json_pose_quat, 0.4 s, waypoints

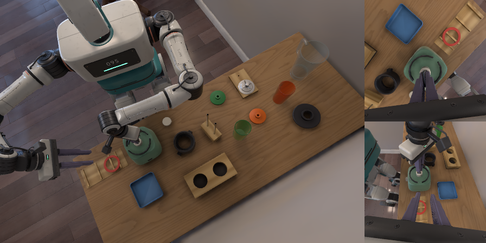R 451 -205 268, 0 54 -84, 100 0 0, 30. L 410 -41 160, 0 1 -100, -50 -86 -1, 4. Base. Camera 712 188 1067, -33 -1 -95, 30 95 -11
{"right": {"position": [0.451, -0.205, 0.268], "rotation": [0.199, -0.679, -0.677, -0.202], "gripper": 0.030}, "left": {"position": [0.410, -0.041, 0.160], "rotation": [0.003, -0.965, 0.260, -0.001], "gripper": 0.004}, "base": [0.000, 0.000, 0.000]}

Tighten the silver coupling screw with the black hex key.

{"right": {"position": [0.452, -0.205, 0.267]}, "left": {"position": [0.410, -0.042, 0.157], "rotation": [0.000, -0.914, 0.406, 0.000], "gripper": 0.000}}
